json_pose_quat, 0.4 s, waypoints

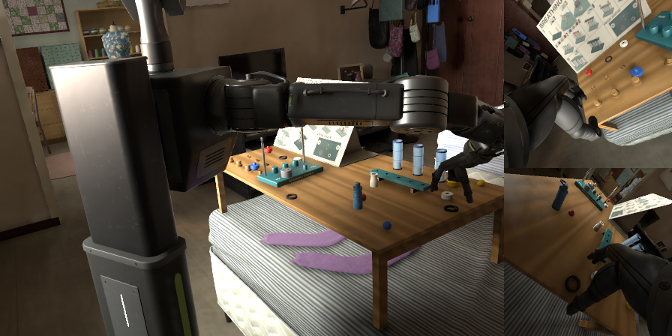R 439 -532 263, 1 1 -100, 48 87 2, 81, tips 13 -10 103, 20 89 104, 5 89 105, -8 34 56, -18 33 50. L 541 277 352, 0 0 -100, -94 34 0, 21, tips 14 -16 91, 14 -63 92, 5 -36 62, -8 -34 55, -18 -33 50. Base. Camera -618 -662 698, 79 53 -31, 53 -84 -10
{"right": {"position": [0.439, -0.532, 0.263], "rotation": [0.001, 0.250, 0.968, 0.008], "gripper": 0.081, "thumb": [0.013, -0.010, 0.103], "index": [0.020, 0.089, 0.104], "middle": [0.005, 0.089, 0.105], "ring": [-0.008, 0.034, 0.056], "little": [-0.018, 0.033, 0.050]}, "left": {"position": [0.541, 0.277, 0.352], "rotation": [0.001, -0.572, 0.820, 0.000], "gripper": 0.021, "thumb": [0.014, -0.016, 0.091], "index": [0.014, -0.063, 0.092], "middle": [0.005, -0.036, 0.062], "ring": [-0.008, -0.034, 0.055], "little": [-0.018, -0.033, 0.050]}, "base": [0.000, 0.000, 0.000]}

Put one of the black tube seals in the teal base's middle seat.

{"right": {"position": [0.437, -0.536, 0.249], "rotation": [0.001, 0.250, 0.968, 0.003], "thumb": [0.013, -0.011, 0.104], "middle": [0.005, 0.090, 0.105], "little": [-0.017, 0.033, 0.049]}, "left": {"rotation": [0.005, -0.574, 0.819, 0.002], "gripper": 0.022, "thumb": [0.013, -0.016, 0.091], "index": [0.013, -0.063, 0.092], "little": [-0.018, -0.033, 0.049]}, "base": [0.000, 0.000, 0.001]}
